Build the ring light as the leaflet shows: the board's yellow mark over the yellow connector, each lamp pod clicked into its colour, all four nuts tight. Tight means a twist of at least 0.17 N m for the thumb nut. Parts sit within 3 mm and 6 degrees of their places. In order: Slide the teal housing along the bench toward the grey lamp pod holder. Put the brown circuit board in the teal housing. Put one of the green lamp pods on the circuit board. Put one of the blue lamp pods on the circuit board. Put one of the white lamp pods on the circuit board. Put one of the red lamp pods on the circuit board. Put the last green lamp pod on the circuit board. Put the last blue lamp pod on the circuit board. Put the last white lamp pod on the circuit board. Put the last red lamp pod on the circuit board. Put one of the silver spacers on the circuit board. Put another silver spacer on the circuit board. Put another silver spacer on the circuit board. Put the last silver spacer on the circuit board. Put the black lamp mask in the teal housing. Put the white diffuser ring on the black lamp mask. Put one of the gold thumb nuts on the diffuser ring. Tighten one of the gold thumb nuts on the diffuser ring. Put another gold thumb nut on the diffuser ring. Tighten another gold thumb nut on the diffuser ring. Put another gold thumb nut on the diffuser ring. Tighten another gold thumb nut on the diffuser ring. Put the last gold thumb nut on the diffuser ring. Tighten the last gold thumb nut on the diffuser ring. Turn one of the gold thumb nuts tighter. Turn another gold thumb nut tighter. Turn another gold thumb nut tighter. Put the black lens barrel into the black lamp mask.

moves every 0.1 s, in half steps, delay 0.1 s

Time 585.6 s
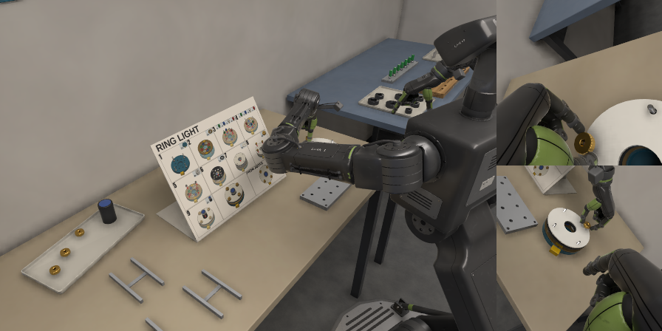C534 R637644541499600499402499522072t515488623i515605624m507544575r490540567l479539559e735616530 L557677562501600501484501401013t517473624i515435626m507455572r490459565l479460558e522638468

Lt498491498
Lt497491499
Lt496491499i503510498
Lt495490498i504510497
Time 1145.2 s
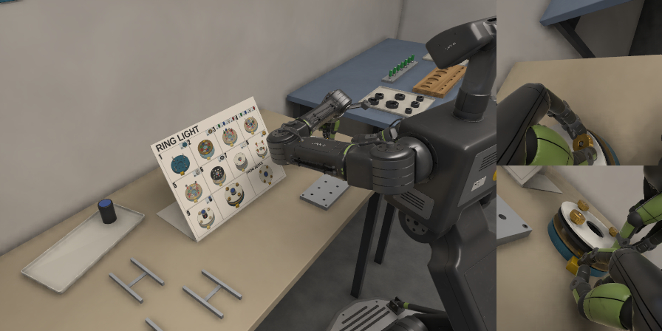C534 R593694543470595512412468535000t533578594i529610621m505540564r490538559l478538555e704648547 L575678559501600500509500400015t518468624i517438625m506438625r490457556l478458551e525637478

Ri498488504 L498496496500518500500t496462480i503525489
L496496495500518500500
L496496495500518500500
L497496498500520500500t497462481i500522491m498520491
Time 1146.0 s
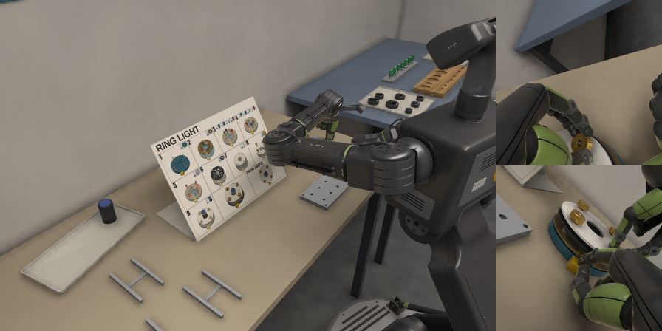C534 R594694542470595512412468535000t533578594i528610621m505540564r490538559l478538555e704648547 L576678558501600500481500402012t512467624i525445624m505436626r490457556l478458551e522636475

L491496503500518500500
R501514498i499487504 L491496503500518500500
L492496502500518500500
L492496502500518500500
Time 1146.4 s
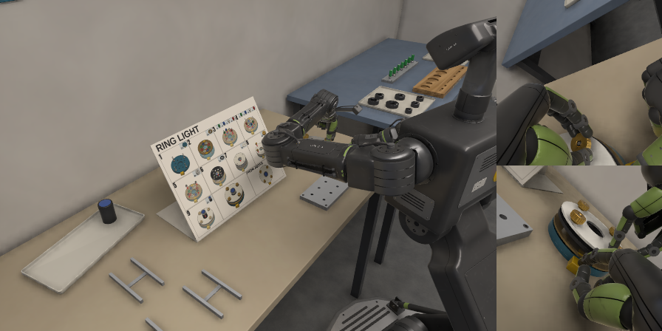C534 R594694542470595512412468535000t533578594i528610621m505540564r490538559l478538555e704648547 L576678558501600500467500405012t513467623i524445624m506436626r490457556l478458551e521637474

L493496503502518501500t501463481
L493496503502514501500
L493496503500508500500
L493498503500506500500
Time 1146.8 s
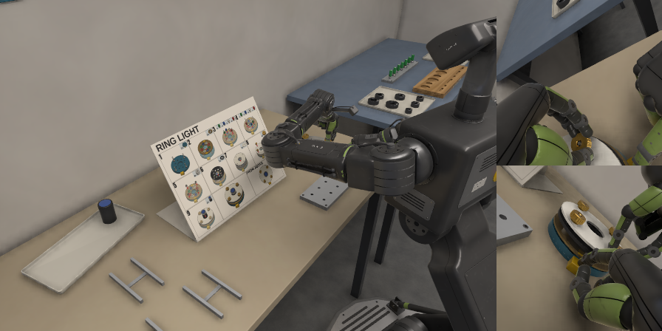C534 R593694542470595512412467535000t533578594i528610621m505540564r490538559l478538555e704648547 L576678558501600500457500410012t514467623i524444624m506436626r490457556l478458551e521637474

L493498503500508500500
L493498503500508500500
L493498503502506501500e499492502
Ri500487504 L493498503502506501500
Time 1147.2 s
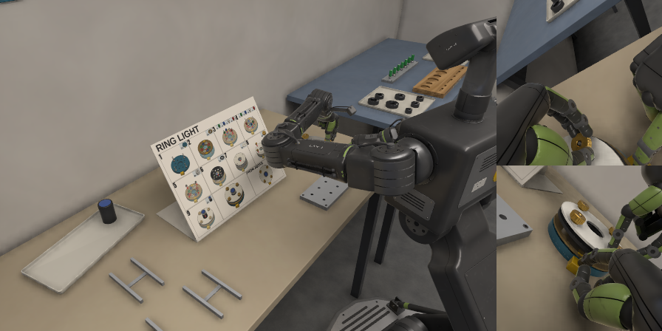C534 R594694542470595512412467535000t533578594i528610621m505540564r490538559l478538555e704648547 L576678558501600500453500412012t515467624i524444624m506436625r490457556l478458551e521637474

L493498503500506500500
L493498503500506500500
L495498504500508500500
L495498504500508500500
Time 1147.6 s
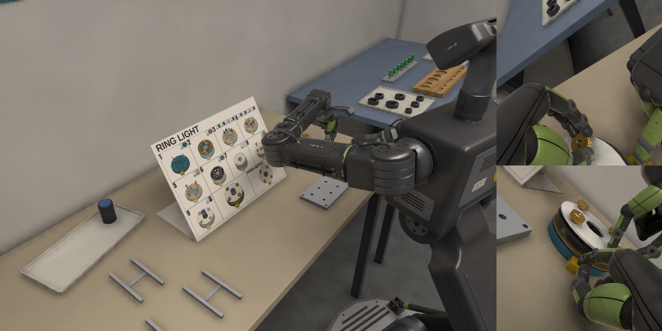C534 R594694543470595512412467535000t533578594i529610621m505540564r490538559l478538555e704648547 L576678558501600500449500414012t515467624i524444624m506436625r490457556l478458551e521636474

L493496503500508500500
L493496503502512501500
L495498504502516501500
L495498504500518500500
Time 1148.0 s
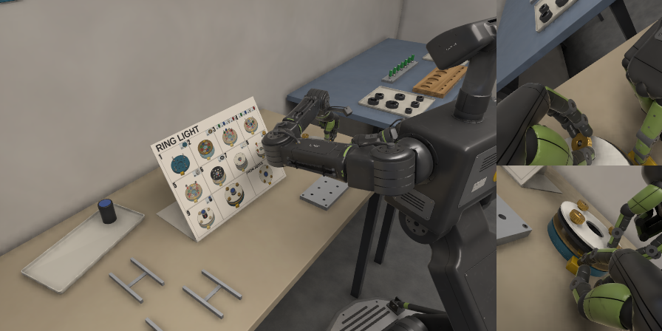C534 R594694543470595512412467535000t533578594i529610621m505540564r490538559l478538555e704648547 L575678558501600500442500418012t516467624i524444624m506436625r490457556l478458551e521637474

Ri499487503 L495496504501518498500
L495496504501520498500
L495496504502520501500
L495496504502518501500
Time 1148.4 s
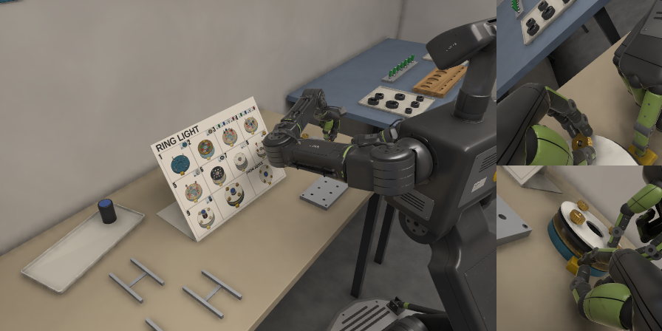C534 R593694543470595512412467535000t533578594i529610621m505540564r490538559l478538555e704648547 L575678558502600499432501427012t517466624i524443624m506436625r490457556l478458551e522637475

Ri498486504 L495496504500518500500
L495498504500520500500
L497498505502520501500
L497496505502520501500
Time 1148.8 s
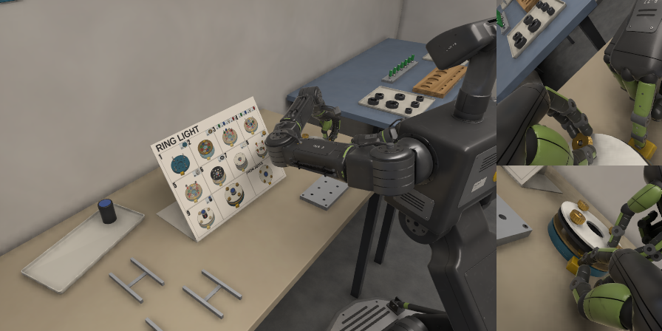C534 R593694543470595512412467535000t533578594i529610621m505540564r490538559l478538555e704648547 L575678557501600499422500437012t519466623i524443624m506436625r490457556l478458551e524638477

L497498505501520498500t494465481i497512495
L498498503501520498500
L498496503502518501500
Ri499486505 L498496503502518501500
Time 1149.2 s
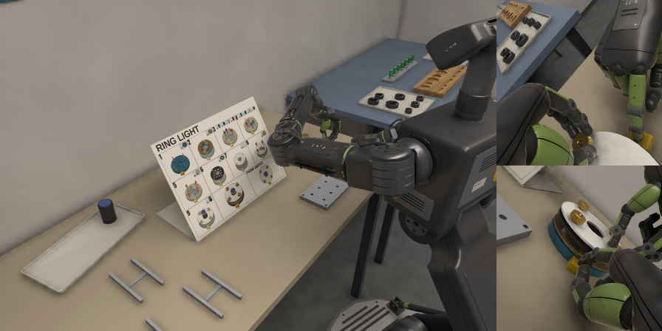C534 R593694542470595512412467535000t533578594i528609621m505540564r490538559l478538555e704648547 L575678557501600499414501450011t519466623i525443624m506437625r490457556l478458551e526638479

L499496504500518500500
L499498504500514500500
L499496504502510501500t492465482i497511496
Ri500487504 L499496504502508501500
